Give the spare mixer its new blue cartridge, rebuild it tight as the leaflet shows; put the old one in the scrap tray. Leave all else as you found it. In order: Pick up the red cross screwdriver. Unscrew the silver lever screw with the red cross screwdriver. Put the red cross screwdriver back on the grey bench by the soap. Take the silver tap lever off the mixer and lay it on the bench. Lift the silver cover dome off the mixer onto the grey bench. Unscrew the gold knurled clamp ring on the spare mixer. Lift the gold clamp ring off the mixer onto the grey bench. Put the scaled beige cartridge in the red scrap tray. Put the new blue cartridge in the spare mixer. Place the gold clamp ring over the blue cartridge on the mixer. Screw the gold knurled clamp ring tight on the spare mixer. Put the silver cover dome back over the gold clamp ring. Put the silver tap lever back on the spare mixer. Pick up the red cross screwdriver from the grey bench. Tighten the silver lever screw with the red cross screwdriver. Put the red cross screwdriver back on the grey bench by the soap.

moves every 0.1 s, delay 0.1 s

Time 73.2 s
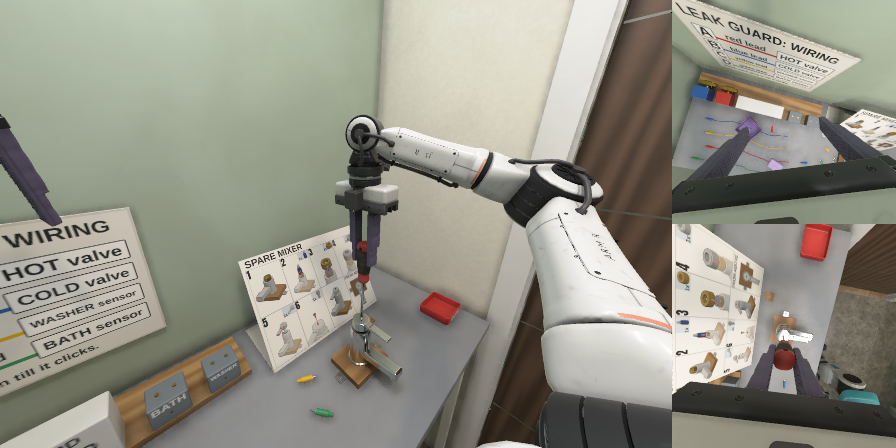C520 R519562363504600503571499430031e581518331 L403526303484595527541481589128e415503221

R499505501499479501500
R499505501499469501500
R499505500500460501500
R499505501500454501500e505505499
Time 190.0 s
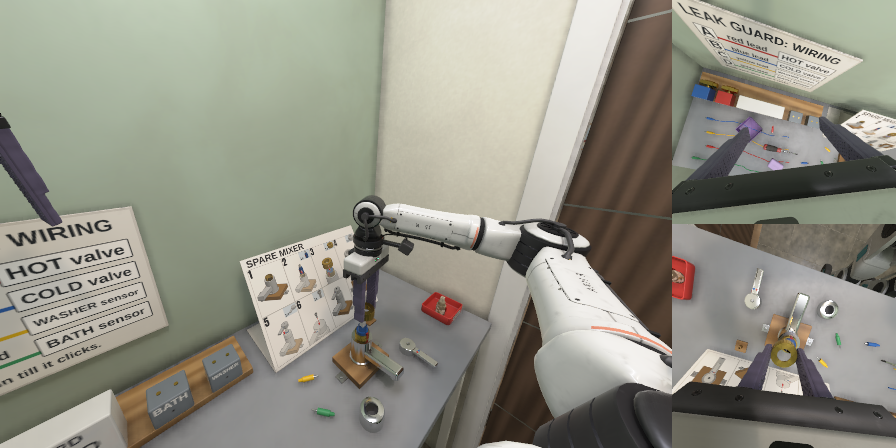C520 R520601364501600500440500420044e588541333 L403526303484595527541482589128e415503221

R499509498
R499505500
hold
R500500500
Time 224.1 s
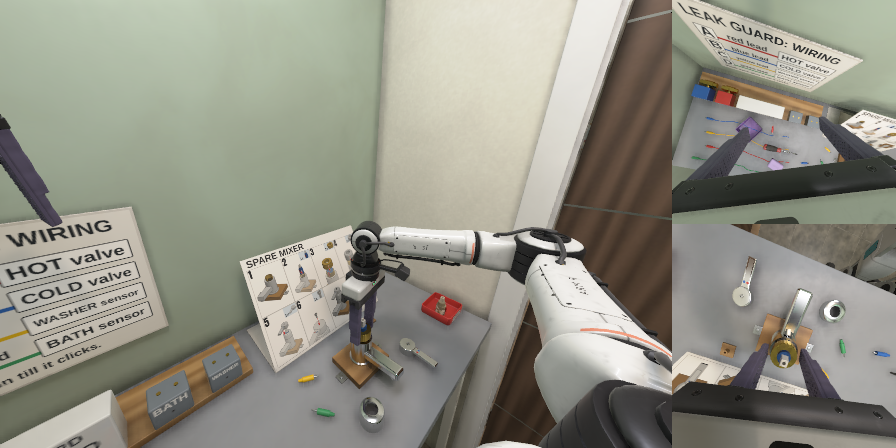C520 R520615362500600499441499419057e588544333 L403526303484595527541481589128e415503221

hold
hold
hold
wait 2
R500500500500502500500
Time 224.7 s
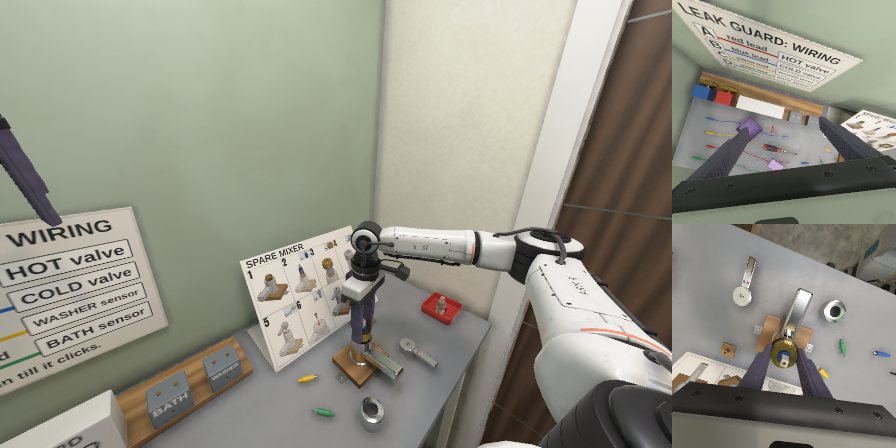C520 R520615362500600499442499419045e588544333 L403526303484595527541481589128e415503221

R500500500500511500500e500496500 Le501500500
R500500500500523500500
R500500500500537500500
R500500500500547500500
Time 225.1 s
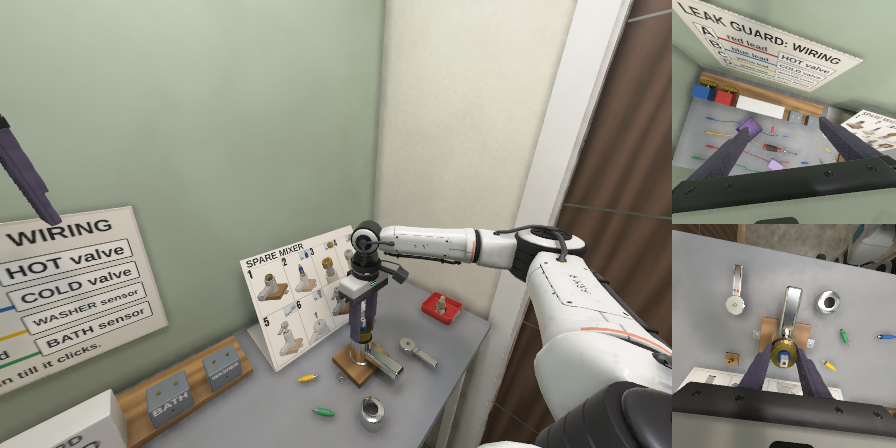C520 R519614362500600499423499436044e588543333 L403526303484595527541481589128e415503221

R500500500500551500500
R500500501500552500500
R500500501500552500500
R501500500500552500500
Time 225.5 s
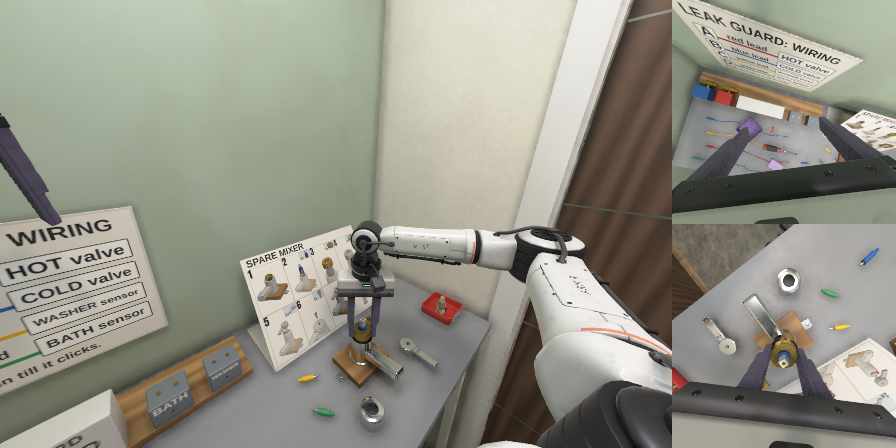C520 R519614362499600500400499509044e588544333 L403526303484595527541481589128e415503221

R501500500500553500500e500497499
R501500500500553500500
R501500500500552500500
R501500500500552500500
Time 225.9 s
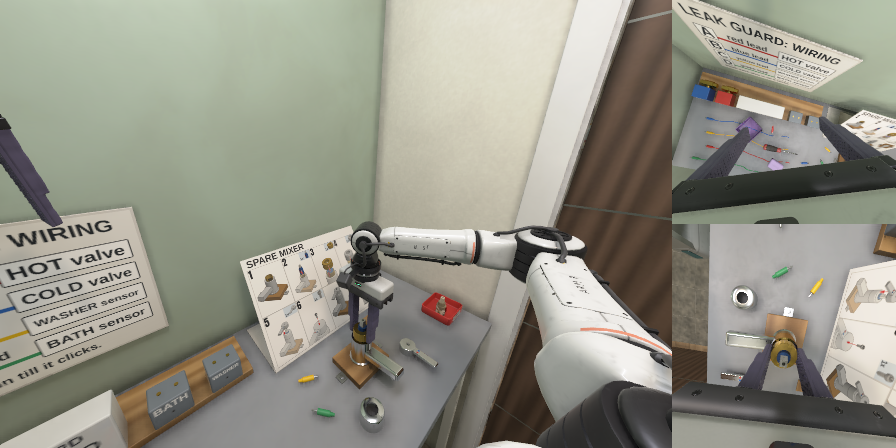C520 R519615362499600500438499578044e589544333 L403527303484595527541481589128e415503221

R501500500500552500500
R501500500500552500500
R501500500500552500500
R501500500500553500500
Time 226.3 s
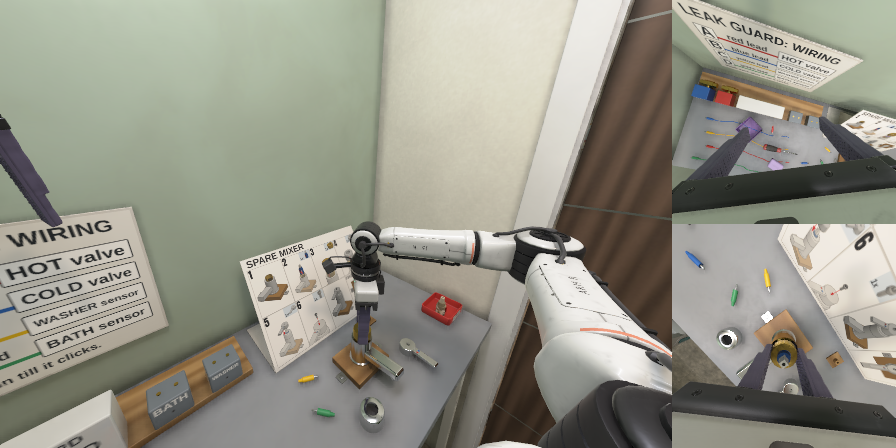C520 R519615362500600501513499599044e588544333 L403527303484595527541481589128e415503221

R501500500500553500500e500497500 Le501500500
R500500500500555500500e500496500
R500500500500557500500
R500500500500554500500
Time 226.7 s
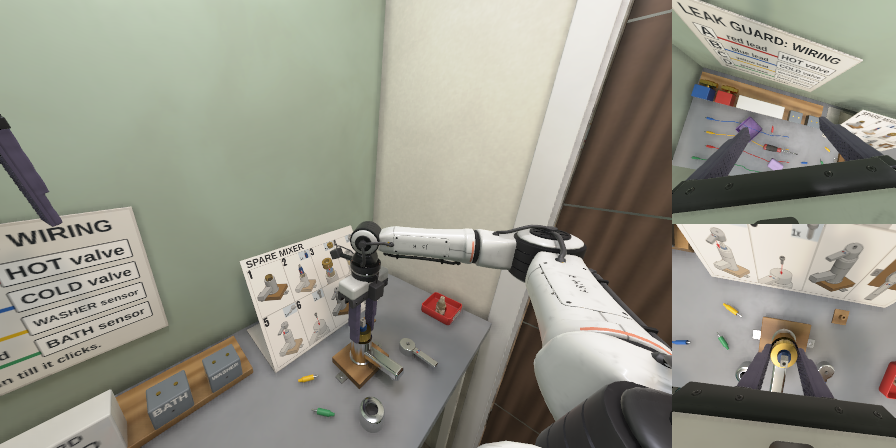C520 R519615363500600500585500553045e588543333 L403526303484595527541481589128e415503221

R501500499500544500500
R500500500500532500500
R500500500500518500500
R500500500500507500500
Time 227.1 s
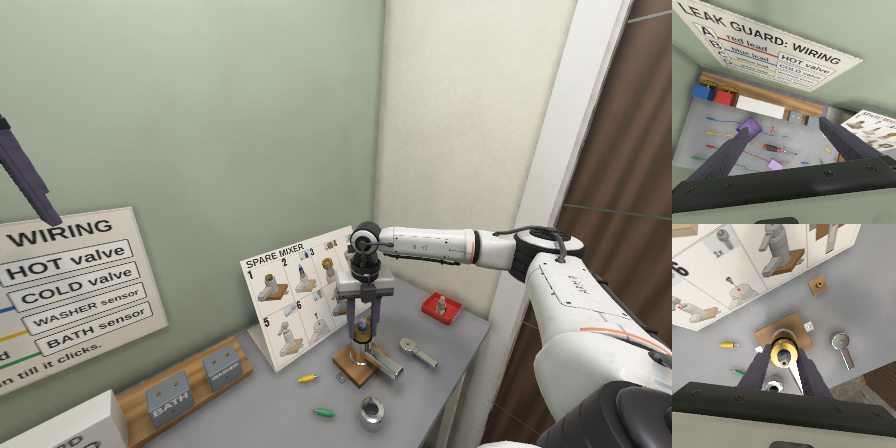C520 R519615363500600500600500509045e588544333 L403527303484595527541481589128e415503221

hold
hold
R500500500500509500500
R500500500500518500500
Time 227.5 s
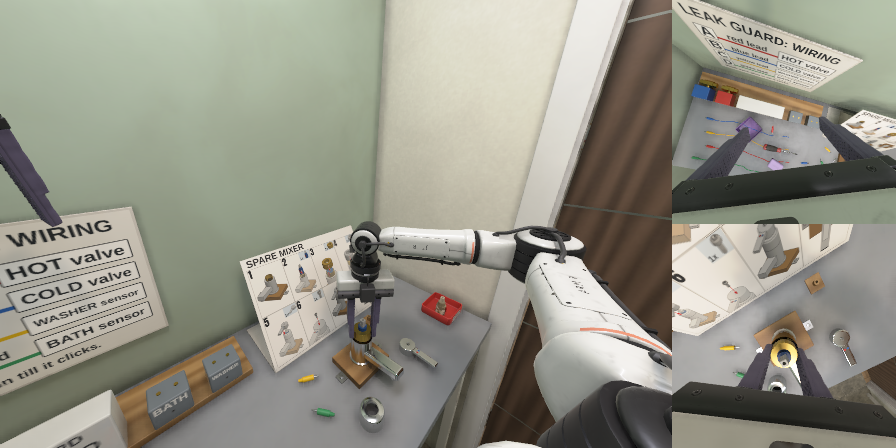C520 R519615363500600500600500506045e588544333 L403527303484595527541481589128e415503221

R500500501500530500500
R500500501500538500500
R501500501500540500500
R501500500500538500500
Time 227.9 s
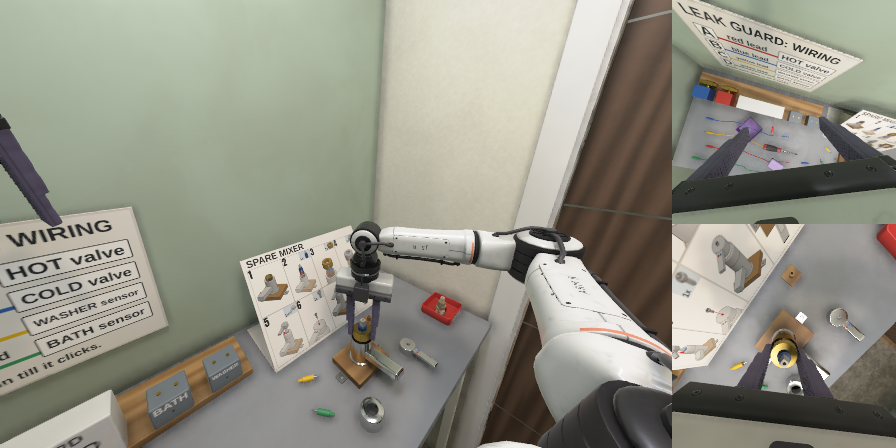C520 R519615363500600500590500456044e588544333 L403527303484595527541481589128e415503221

R501500499500531500500
R501500500500524500500e499497499
R501500500500514500500
R500500500500506500500
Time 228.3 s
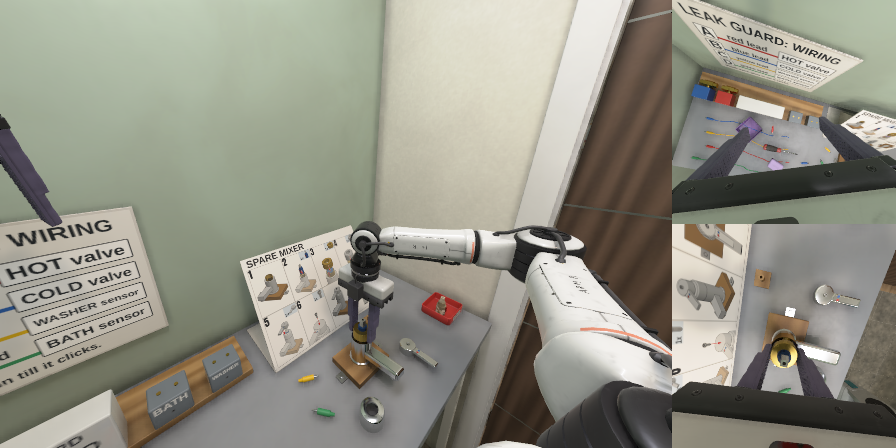C520 R519615363500600500571500429046e588543333 L403526303484595527541481589128e415503221

hold
hold
R501500499500502500526
hold
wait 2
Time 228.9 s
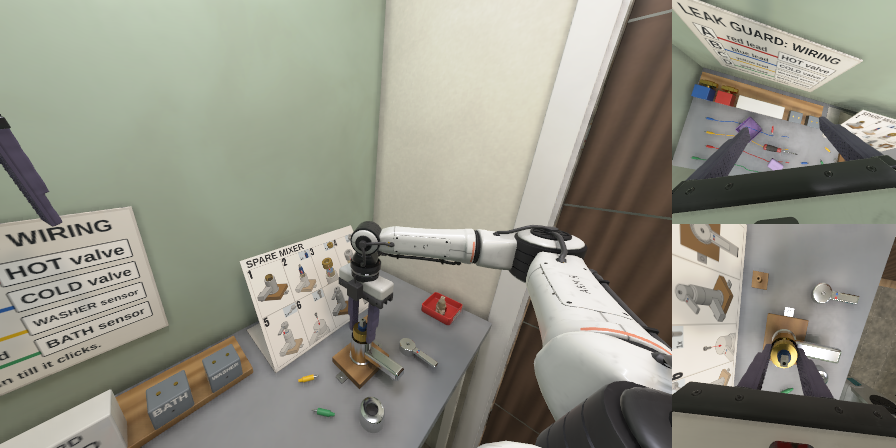C520 R520615362500600500569500428047e588543332 L403526303484595527541481589128e415503221

R499500500500500500500
hold
R500498500
R500495500
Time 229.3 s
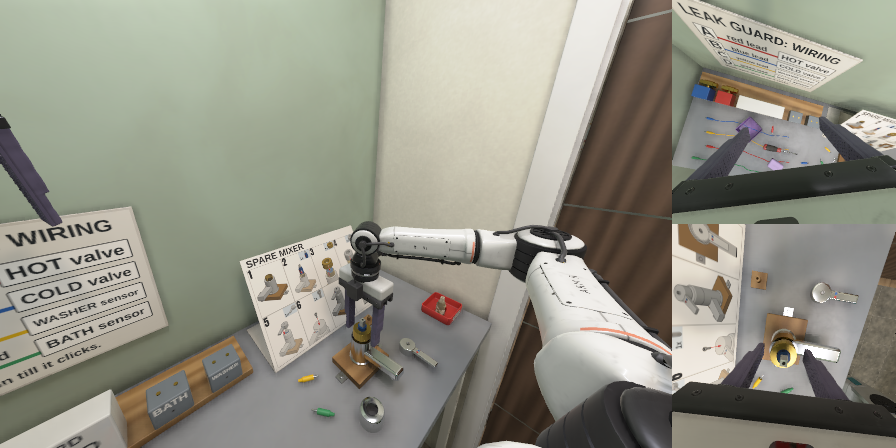C520 R519615362500600500569500428072e588543333 L403526303484595527541481589128e415503221

R500490500
R500484500
R500479499
R500475498
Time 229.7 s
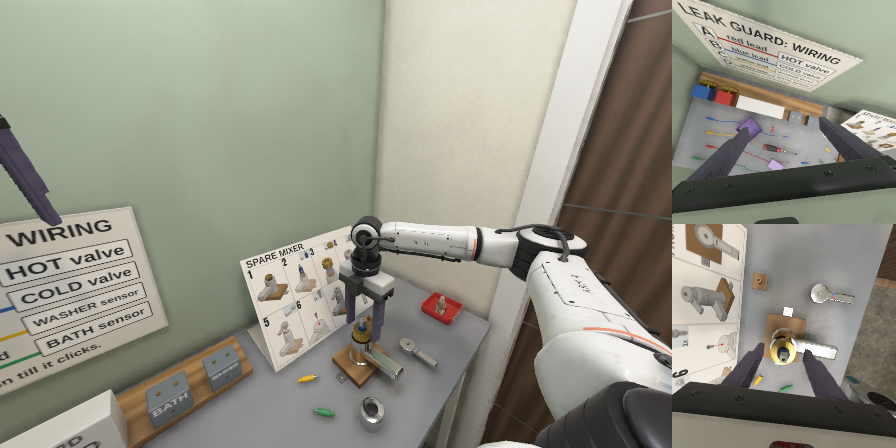C520 R520609362500600500569500428072e589542332 L403526303484595527541481589128e415503221

R500477492500498500500
R500483483500495500500
R501492474500493499500
R501501467499490499500
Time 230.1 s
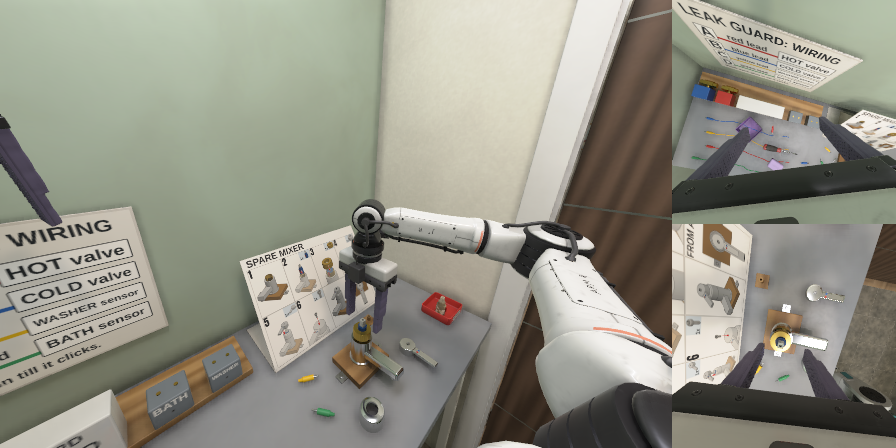C520 R520601358500600501572500430072e590542332 L403526303484595527541481589128e415503221

R501510463499488500500
R501519464499487500500
R501528468499487500500
R502536471500487500500
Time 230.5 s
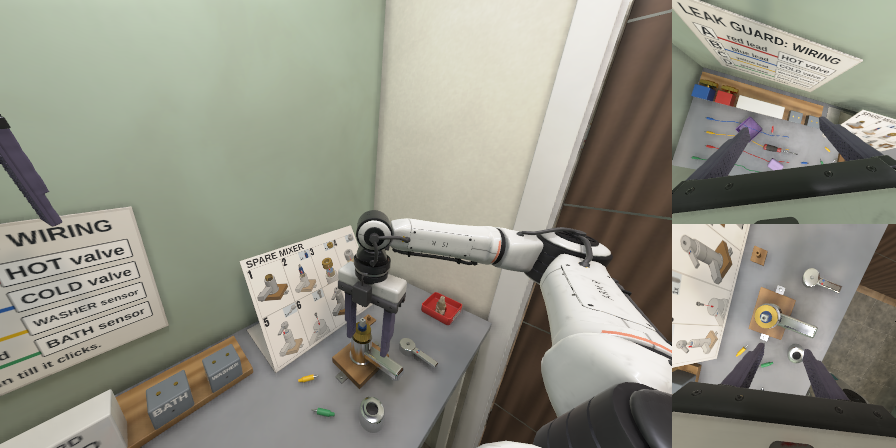C520 R520606341501600501584500446072e594544329 L403526303484595527541481589128e415503221

R502538475500487500500
R502534479499489500500
R502527484499492501500
R502518489500494501500
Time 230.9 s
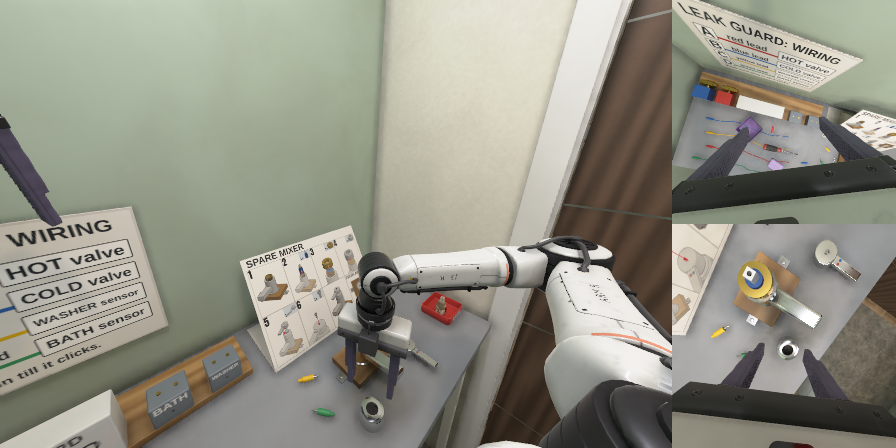C520 R521620332501600501592499461072e595546328 L403526303484595527541481589128e415503221

R501510494
R500504498500499500500
hold
hold
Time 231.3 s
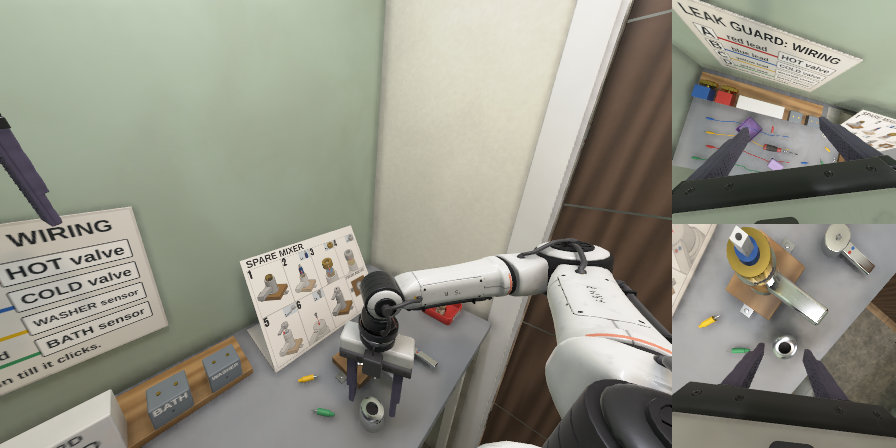C520 R521626329500600501594500466072e595547328 L403526303484595527541481589128e415503221

hold
hold
hold
R500500501
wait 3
R500503500
R501507501
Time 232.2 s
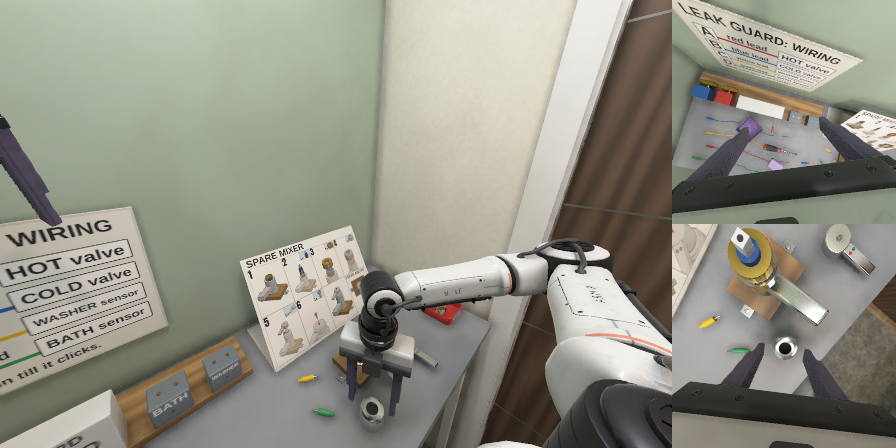C520 R521626329500600501594500466072e596547328 L403526303484595527541481589128e415503221

R501512502
R502516501
R501517500
R501515500
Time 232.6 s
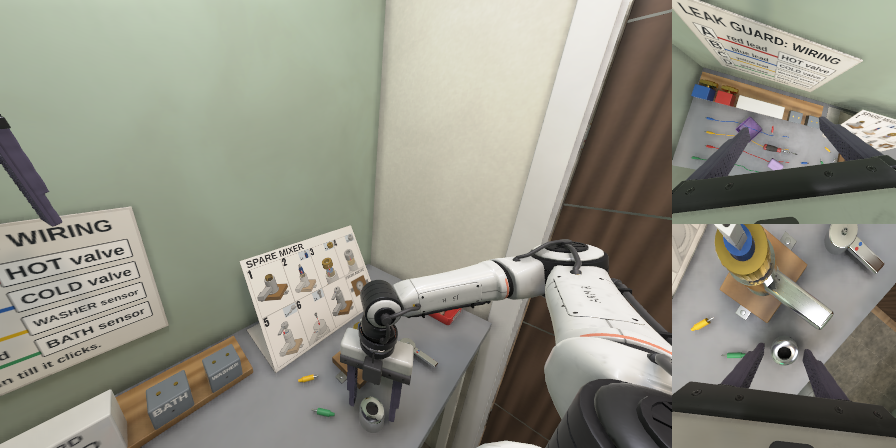C520 R522633329500600500594500466072e595548328 L403526303484595527541481589128e415503221

R501510500
R500506500
hold
R500501500
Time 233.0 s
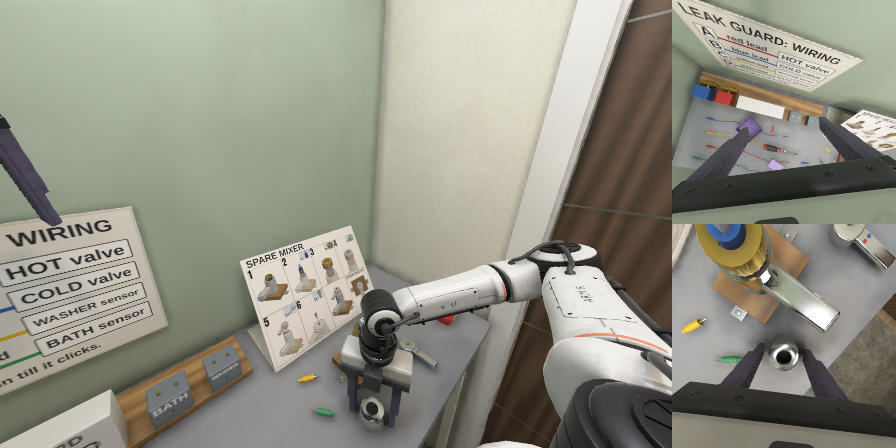C520 R522636329500600501594500466072e594548329 L403526303484595527541481589128e415503221

hold
hold
R500500500500500500471
hold
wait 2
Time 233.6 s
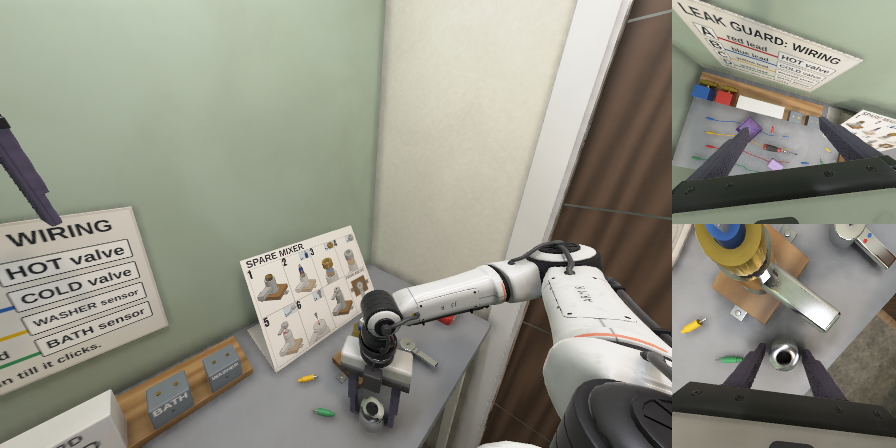C520 R522636329500600501594500466052e594548329 L403526303484595527541481589128e415503221

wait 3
R500500499
R500499498
R500497499
R499493500
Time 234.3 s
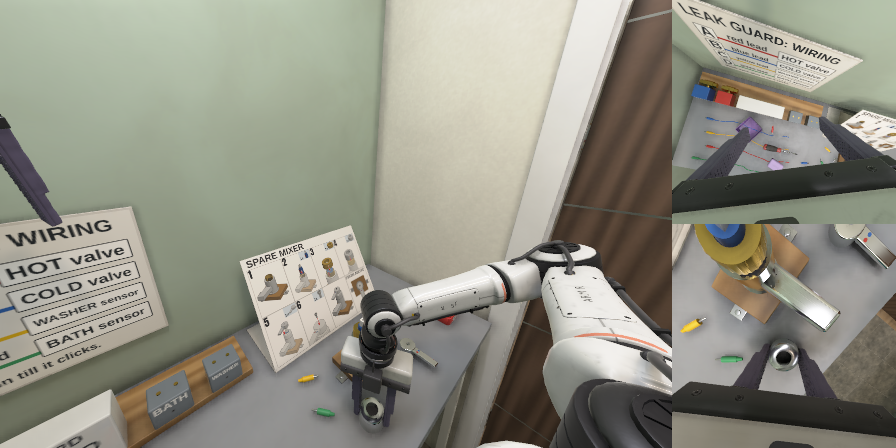C520 R522636329500600501594500466052e594548329 L403526303484595527541481589128e415503221

R499485501499498500500
R500477504500496500500
R500468509500494500500
R499462513500491500500
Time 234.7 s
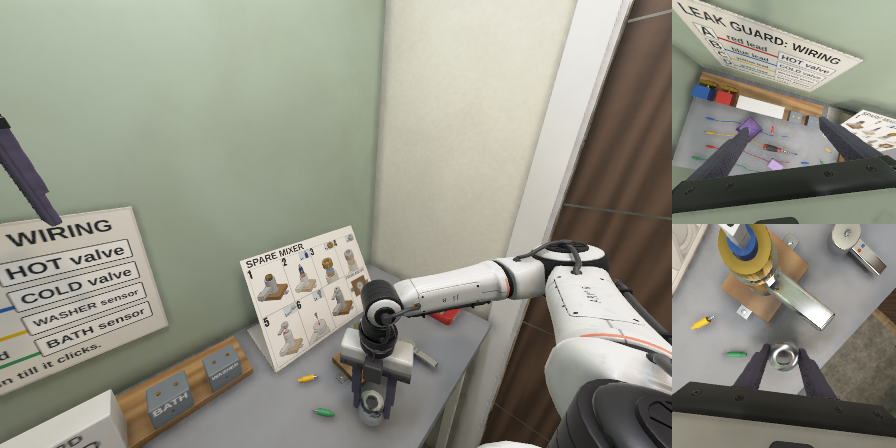C520 R522629330500600500595500469052e596547328 L403526303484595527541481589128e415503221

R499459516500489499500
R500459519500487499500
R499460522500486500500
R499462525500486500500
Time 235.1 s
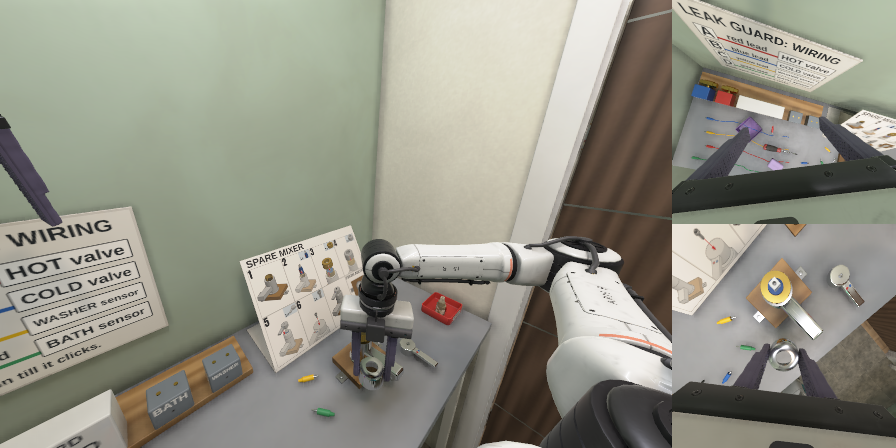C520 R522612337500600501599500485052e596545327 L403526303484595527541481589128e415503221

R498470531500487499500e490490507 Le500501500
R497479537500487499500
R497490539501488500500
R497502535501489500500
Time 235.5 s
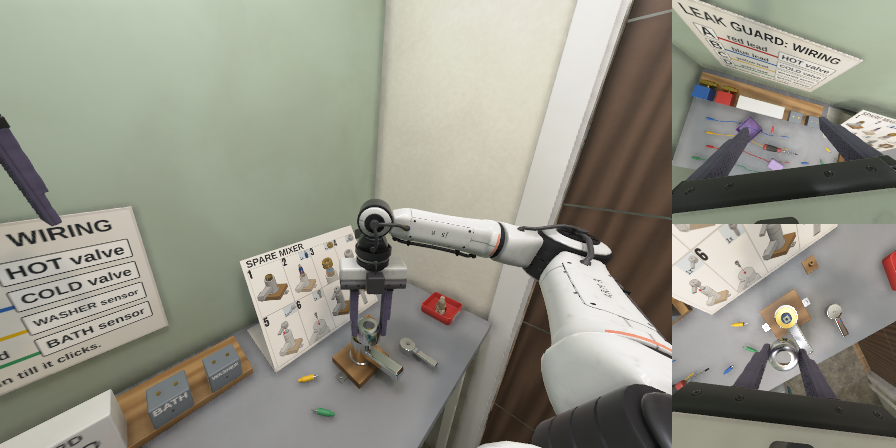C520 R520598350500600500600500506052e592542330 L403526303484595527541481589128e415503221

R497511526501492500500
R498516517501495500500
R499517509
R499515503
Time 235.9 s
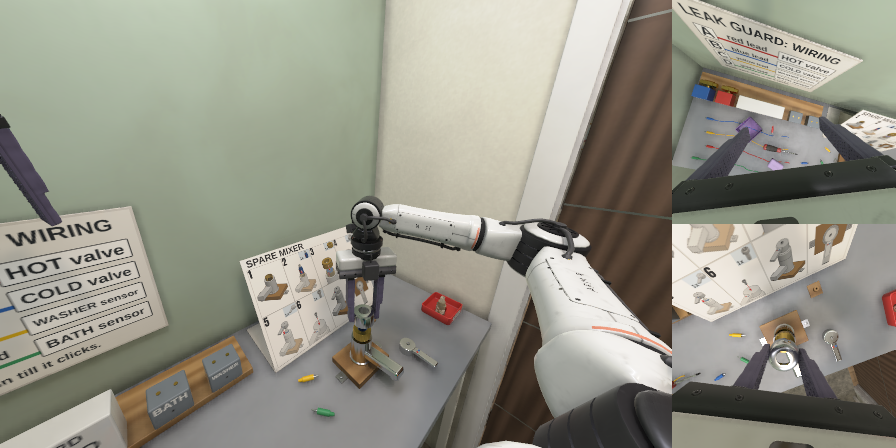C520 R519602363500600500598500519052e588541333 L403526303484595527541481589128e415503221

R500511500
R501506500
hold
R500501500
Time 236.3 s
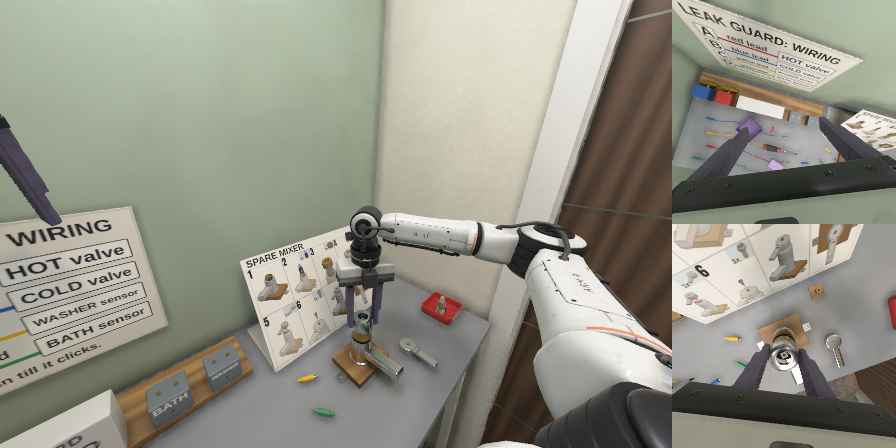C520 R519606363500600501598500519052e588542333 L403526303484595527541481589128e415503221

hold
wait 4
R500502501500501500500
R500503502500505500500
R500503502500510500500
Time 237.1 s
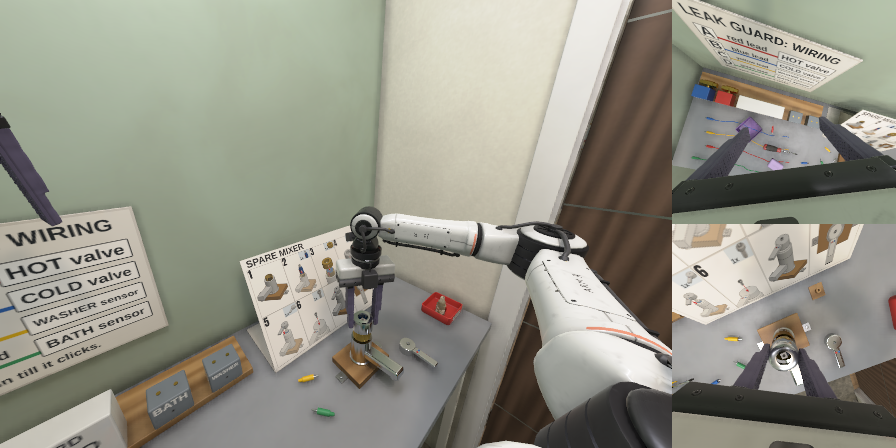C520 R519607363500600501598500518052e588542333 L403526303484595527541481589128e415503221

R500504500500516500500
R500505499500519500500
R500504500500517500500
R500502501500512500500
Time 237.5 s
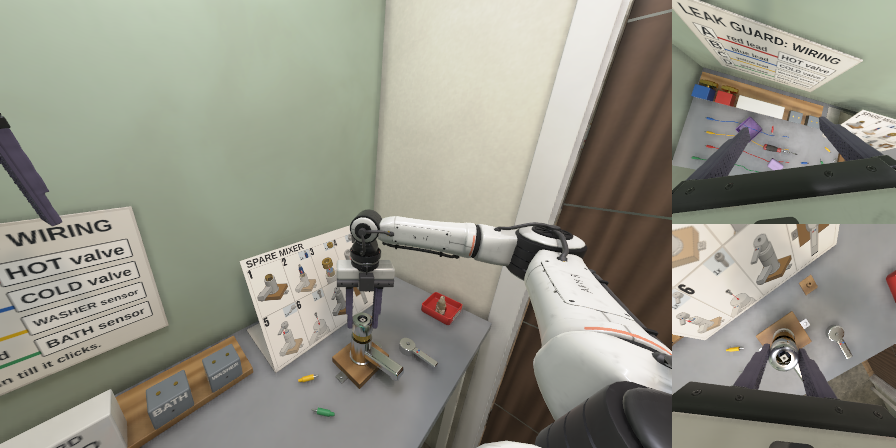C520 R519608363500600500600500496052e588543333 L403526303484595527541481589128e415503221

R500501500500507500500
hold
R500500500
hold
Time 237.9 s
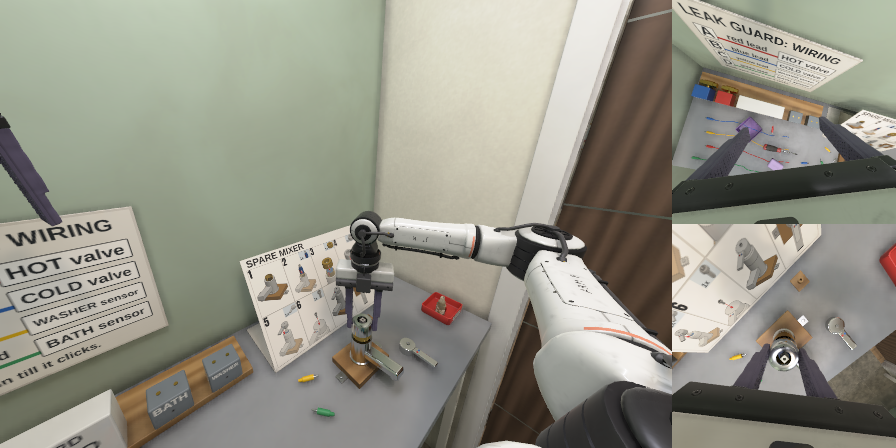C520 R519609363500600500599500484052e588543333 L403526303484595527541481589128e415503221

R500500500500501500500
R500502500500508500500
R500505500500515500500
R500507501500520500500
R499508501500522500500
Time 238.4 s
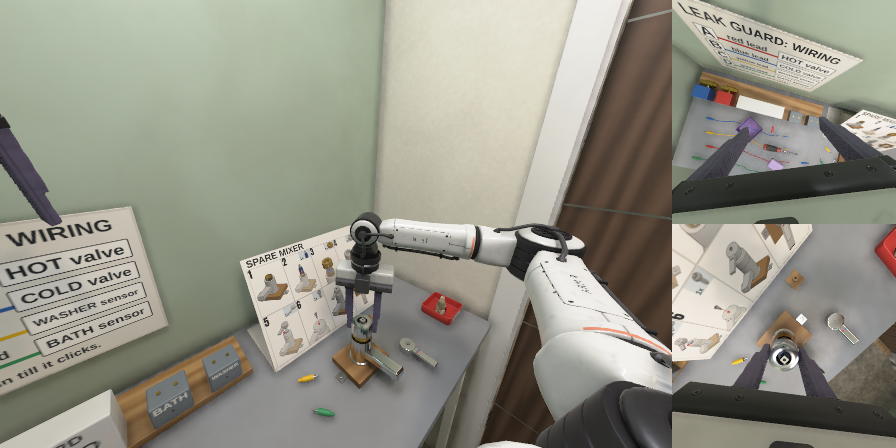C520 R519610363500600500596500472052e588543333 L403526303484595527541481589128e415503221

R499508500500519500500
R500508500500515500500
R500507500500508500500
R499505500
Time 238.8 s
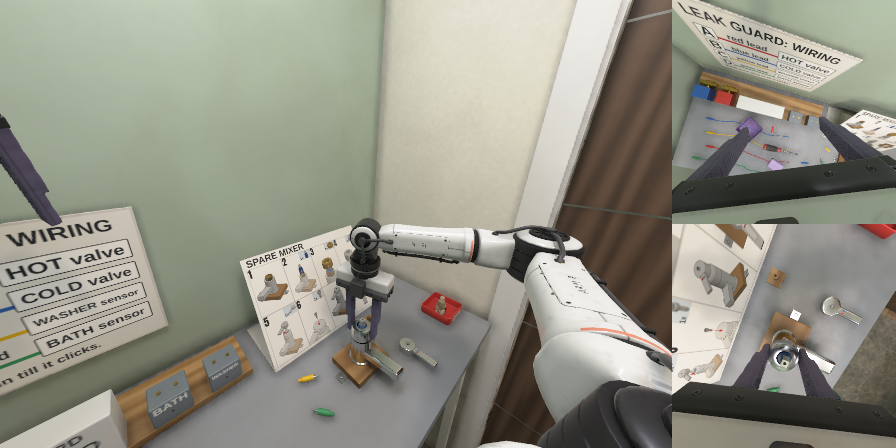C520 R520614363500600500583500445052e588544333 L403526303484595527541481589128e415503221

R499506500e499497500
R499507501
hold
hold
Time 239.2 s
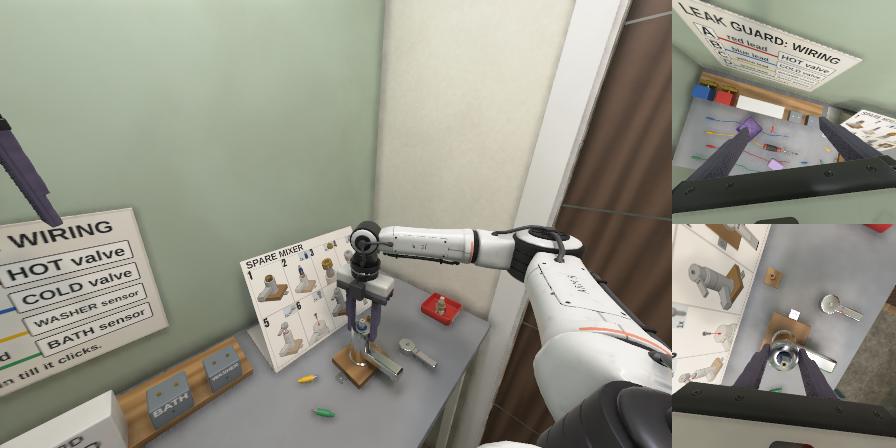C520 R519615364500600501583500444052e588544333 L403527303484595527541481589128e415503221

hold
R498506501
R498505501
R498503501
R498501501
R498499501
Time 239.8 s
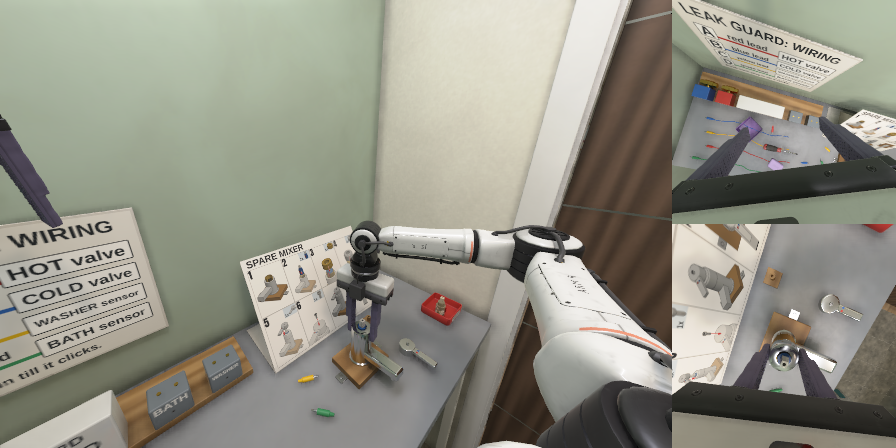C520 R520614364501600500583500444052e588544333 L403527303484595527541481589128e415503221

hold
R498498501
hold
hold
